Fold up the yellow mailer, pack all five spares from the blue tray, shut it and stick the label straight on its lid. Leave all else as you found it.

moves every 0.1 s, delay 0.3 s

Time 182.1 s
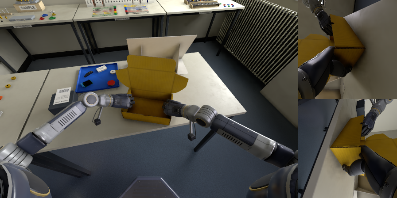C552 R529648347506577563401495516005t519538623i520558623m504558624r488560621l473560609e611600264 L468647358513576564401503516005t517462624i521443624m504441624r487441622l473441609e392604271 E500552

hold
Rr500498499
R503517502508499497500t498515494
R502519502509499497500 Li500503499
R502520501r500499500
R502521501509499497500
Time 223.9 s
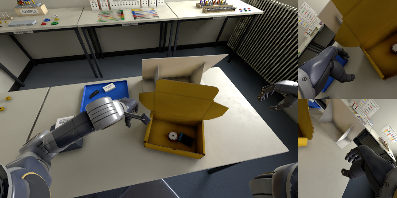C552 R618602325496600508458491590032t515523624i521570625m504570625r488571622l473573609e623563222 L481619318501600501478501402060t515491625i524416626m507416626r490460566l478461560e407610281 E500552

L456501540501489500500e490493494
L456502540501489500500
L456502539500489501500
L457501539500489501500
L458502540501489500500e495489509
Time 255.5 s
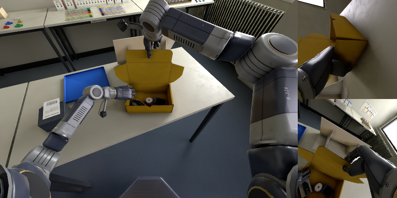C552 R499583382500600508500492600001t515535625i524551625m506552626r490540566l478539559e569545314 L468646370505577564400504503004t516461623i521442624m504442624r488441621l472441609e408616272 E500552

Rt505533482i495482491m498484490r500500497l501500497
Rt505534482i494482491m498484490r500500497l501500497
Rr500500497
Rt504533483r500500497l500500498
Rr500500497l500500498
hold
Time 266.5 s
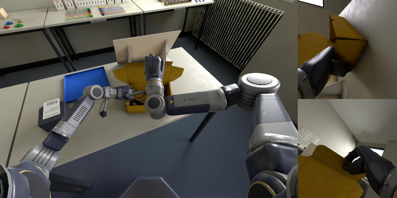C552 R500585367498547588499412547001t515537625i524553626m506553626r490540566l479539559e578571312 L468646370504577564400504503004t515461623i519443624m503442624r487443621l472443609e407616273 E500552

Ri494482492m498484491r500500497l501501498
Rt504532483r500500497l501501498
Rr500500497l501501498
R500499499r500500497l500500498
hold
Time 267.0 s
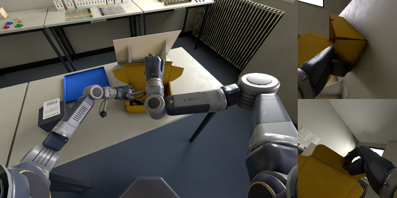C552 R500585367498547588499412547000t516540623i526552625m508553624r490540562l479540556e578571311 L468646370505577564400504503004t515461623i519443624m503442624r487443621l472443609e407616273 E500552

Rt504533482r500501497l500500498
hold
hold
R501504498506499501500r499501499l500501499
R502510497512498501500
R502512498514498500500e497510499
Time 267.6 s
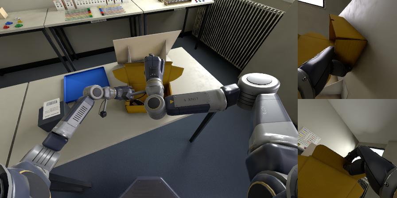C552 R500585367498547588499412547000t516540623i525552625m507552624r490541557l479540552e578571311 L468646370505577564400504503004t515461623i519443624m503442624r487443621l472443609e407616273 E500552

R500512500514499500500i494482491r500501499l500501499e493509501
R498514501514499500500e489512501
R498516503514500500500e488513501
R498519506511500500500e487515500
R498522510508500500500t506531483i497481490r500501500e490520497
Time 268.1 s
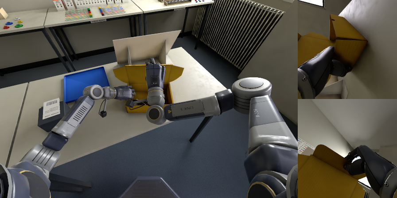C552 R500588367496526597499403526000t515541623i523552625m507553625r490542556l478542551e577575311 L468646371504577564400503502004t515461623i519443624m503442624r487443621l472443610e407616273 E500552

R498523513505500500500e493524494
R498523514e494521494
R497516509e495509498
R497511504e497503500
hold
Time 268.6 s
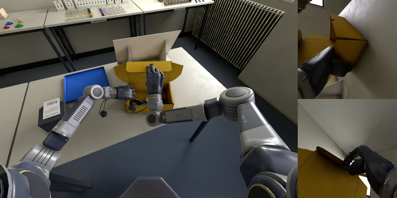C552 R500596372496507600500400507000t515540624i523552625m507553624r490543556l478542551e572584311 L468646371504577564400503502004t515461623i519443624m503442624r487443621l472443610e407616273 E500552

hold
R498509499493499499500t503525488i496486493m498487493
R499510497490499499500t501509497i499495498m499495498
R500510497489500499500t500499500i501500500m501500500
R501509497489501499500t500497500i501500500m501500500
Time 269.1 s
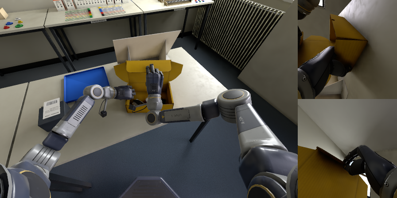C552 R500598373496506600501400506000t516540623i524553625m507554624r490543556l478542551e570586310 L468646371504577564400503502004t515461623i519443624m503442624r487443621l472443610e407615274 E500552

R501508497490500499500t500497500i500501499m500501499
R501506497491500499500t500497499i499501498m499500498
R502505497490500499500t500489499i500510498m499508498r500498504l500498503
R502505498488500499500t499483500i500516499m499513499r500499503l500499503
R501506500487500499500t499486501i499515499m499513499r500498507l501498506
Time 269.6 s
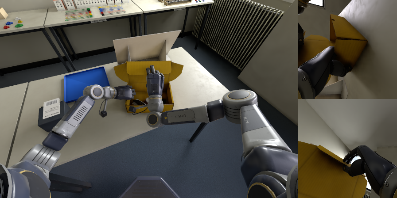C552 R501601371495521598500402521010t516535624i525560626m508561626r490543556l478542551e574586309 L468646371504577564400503502004t515461623i519443624m503442624r487443621l472443610e407615273 E500552

R501506502487500499500t499494501i498511499m498509499l501499503 Lt503471486r500503499l502503499
R500507502486500499500m498503499r500500504e505494500
R500507502487501499500t500502500i498500499m498498500r500500502l500500502e503494501
R501505501491501500500i499497500m498495500r500500502
R501503501496500500500i500495500m499492500
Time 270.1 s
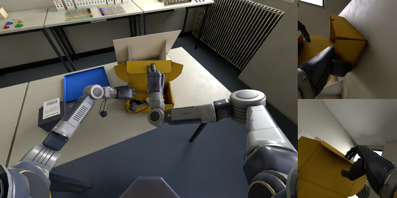C552 R501604370496541591498409541045t515520624i524579624m507580624r490541563l479540556e578585308 L468646370504577564400503502004t515461624i519443624m503442624r487443621l472443609e407616273 E500552

Ri501494501m499490500r500500502l500500502
Ri501494501m500490500
Ri501495501m500490500
Rm500491499
Ri500497500m500491499l501499500
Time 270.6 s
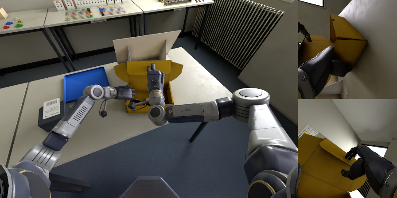C552 R501605370496549587498413549040t515521624i523575625m505578625r490541566l478540559e580583308 L468646371504577564400503502004t515461624i519443624m503442624r487443621l472443609e407616273 E500552

Ri500499500
Ri500501500m501493499
hold
R499503500
Rm500497499 Lt503475489i501515494m500505498l500503499
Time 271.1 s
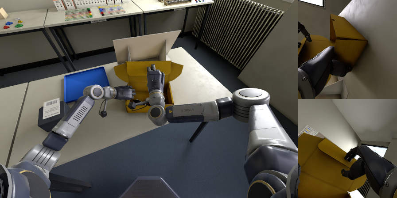C552 R501605370496549587498413549034t515522624i524571625m505572625r490541566l479539559e580583308 L468646371504577564400503502004t515461624i519443624m503442624r487443621l472443609e407616273 E500552

R499496497496500500500 Lt501489496i501506498m500502499r500501500l500501500
R499487493492500500500m500498500 Lt500501500i499500500m500499500r500499500l500499500
R499480491490500500500m500499500 L499503499t500502500i499498500m500498500r500498500l500498500
R499478490490500499500m500500501e504485503 L499500499t500503500i499497500m500497500r500497500l499498500
R499473492488500499500m500501501e503481504 L499488497t500503500i500496500m500496500r500496500l500495500
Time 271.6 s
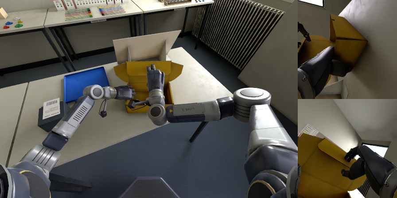C552 R501604370497551586498414551034t515522624i524572625m506570624r490541566l479539559e580582308 L468646370504577564400503502004t515462624i521443624m503442624r487442621l472443609e407616273 E500552

R500466493485500499500m500502501e503477504 L498472494t500512500i500489501m500489501r500490500l500488500
R501458487482500500500m500503500e500472505 L496458488499499499500t500516500i501486501m500487501r501490500l500487500
R502455479481500500500e500473505 L492453482495497499500t500513500i501489500r500489500l500490500
R510466480482498502500e509483498 L488458484491494496500i501495500m501495500r500493500l501492500
R521481487485497505500e524495489 L484467490488490491500m501498500
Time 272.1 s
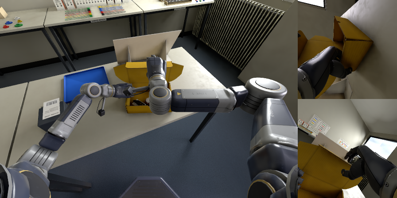C552 R502589364498572570497430572034t515522624i524572625m506570625r490541566l479539559e583574309 L468638368505576564400504503022t515471624i520434625m503434625r487435621l472434610e406615272 E500552

R532495497488497509500e538510478 L482476497485486487500
R539504505491496512500e544522467 L481482502484484485500
R541508507493496513500e542528461 L481484504485484484500
R541508506493496512500e537527459 L480485503485484483500
R540508505493496512500e530524459 L479485503485484483500
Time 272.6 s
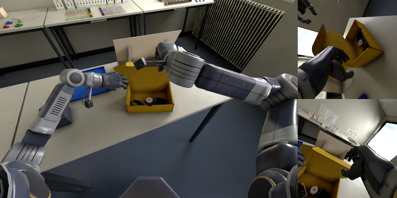C552 R512578357487588546499453588036t515522624i524572625m506572625r490541566l479539559e592567305 L460620363507588548403518482040t515481624i521426625m504426625r487426621l473423610e400609273 E500552

R540509506493496513500e524521459 L479485503485483484500i500499500
R540509507492496513500 L479486503485483484500
R540508507492496512500 L479486504485484483500
R537509508493496512500 L481487505485484483500
R533510510494496512500 L483487506485484484500
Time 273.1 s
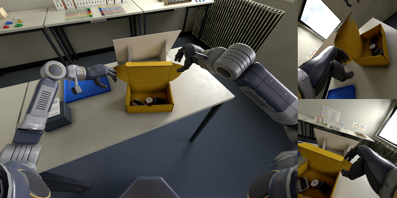C552 R533582361462587532502466594036t515522624i524572625m506572625r490541566l479539559e611581283 L449612364525593526424535446040t515481624i521426625m504426625r487426621l473423610e397607273 E500552

R526511514494497511500 L488489509486484485500
R518512519494497510500 L493491513486484485500
R512514522494497509500e493504511 L497492515486485485500e499493508
R510515523494497509500e492502514 L499492516486485485500
R509514523495497509500 L499493516486485485500
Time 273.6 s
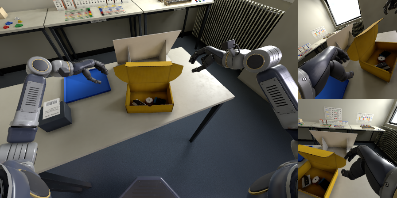C552 R550588367442579518501479598036t515522624i524572625m506572625r490541566l479539559e614589271 L441605368548587511457535417040t515481624i521425625m504426625r487426621l473423610e396606273 E500552

R509514523495497509500 L499493515487485485500
R509514523495497509500 L500492515487485485500
R509513523495498508500 L500493514487485486500
R505509515497499505500 L500495509491490491500
L500498503497496496500
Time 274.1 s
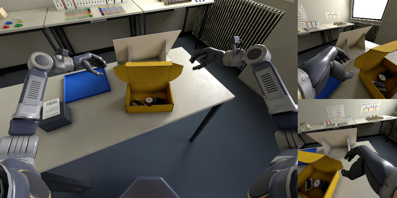C552 R554595379429570507498488599036t515522624i524572625m506572625r490541566l479539559e609592278 L441601376568573506488520403040t515481624i521425625m504426625r487426621l473423610e396603277 E500552

R500499499500500500500
R501499498
hold
R500500499
hold
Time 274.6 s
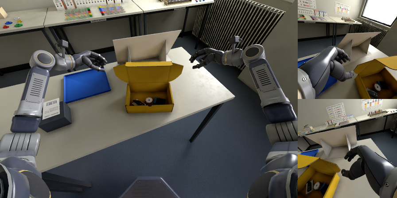C552 R557598385423564501496493600036t515522624i524572625m506572625r490541566l479539559e605592284 L441599381577564508504507400040t515481624i521425625m504426625r487426621l473423610e397602280 E500552

hold
hold
L501499498
hold
hold
hold
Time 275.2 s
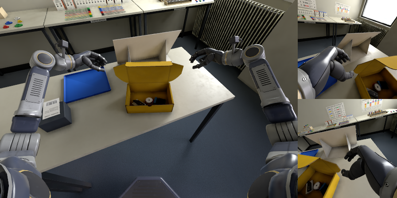C552 R557599385423564501496493600036t515522624i524572625m506572625r490541566l479539559e605592284 L441599381577564508504507400040t515481624i521425625m504426625r487426621l473423610e397602279 E500552

Rt500497501i500503501m500501501
Rt500488502i499513502m500508501r500497508l500499503
Rt500477501i498523501m499520502r498506534l501499520
Rt500472498i497525499m498523501r497537553l498518543
Rt501477497i498521497m498526499r496563545l493553543
Rr498560521l490563523
Rr501533503l495544503
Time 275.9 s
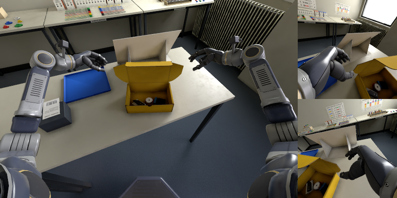C552 R557599385423564501496493600057t515511626i523585627m506581627r491538578l480537565e605592284 L442599381577564508504507400040t515481624i521425625m504426625r487426621l473423610e397602279 E500552

Rr501513498l500519495
Rt500502501i500497501m500498500r501499499l501496501 Lt500498500i500502500m500502500r500502500l500501500
R494502499t500510502i500489501m500489500r500490499l501490504 L506501499500500501500t500496500m500501500l500502500
R486505498500501500500t500511501i500488500m500488499r500489500l500494503 L513504499500499501500t500499500m500501500r500501500l500500499
R481506498500501499500t500513501i500490500m500489500r500488500l500491502 L518506499500499501500t500496500i500503500m500501500l500501500
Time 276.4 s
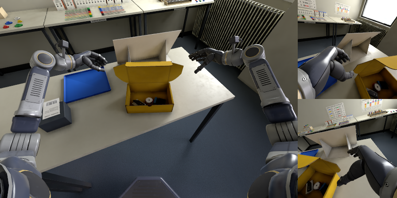C552 R557599385423564501496493600096t516488623i521604625m504606626r487605622l472600605e605592284 L442599381577564508504507400040t515481624i521425625m504426625r487426621l473423610e397602279 E500552

R481506498501501499500i500491499m500489500r500488500l500486501e498502500 L518506500500499501500t500501500i500501500
R481506497501501499500i500488500m500488500r500488500 L518506499500498501500
R482506497500502499500t499503498i500489500m500488500r500488500l500491500 L517506499500498501500e502502501
R481506498500502499500t499507499i500488500m500488500r500488500 L518506499500499502500
R482505498t500510500i500495500m500489500r500495500 L517505500
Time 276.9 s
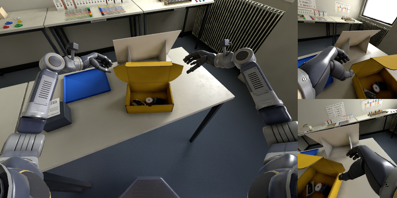C552 R548602385424565503497493600070t516504626i521588625m504590626r487587622l472581610e604593284 L449602381575565509506507400035t515478624i521429625m504428625r487427621l473425609e399604280 E500552

R487504498t500511500i500495500m500495500r500495500 L512504499
Rt500511500i500497500m500496500 L504501499501499500500
Rt500506499i500495499m500498499
Rt500501500i500498500m500498500 L499499498500500500500
Rt500503500i500498500
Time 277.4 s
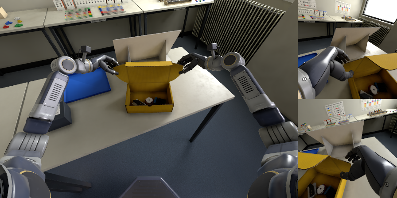C552 R540605384425566504499493600047t515513625i521575625m504574625r487575622l472575610e602595284 L457605381574567510507507400036t515479624i521428625m504428625r487427621l473425610e401605280 E500552

Rt500501500m500499500r500498500l500499500 Lt500498500i500503500m500502500r500502501l499501500
Rt500505500i500495500m500495500r500495500l500496500 Lt500496500i500505500m500505500r500504501l499503500
Rt500505500r500495500 Lr500505500l500504500
Ri500495500m500495500r500495500l500495500 Lt500496500i500505500m500505500r500506500l500505500
Rt500504500i500495500m500495500r500495500l500495500 Lt500497500i500505500m500505500r500506500l500505500
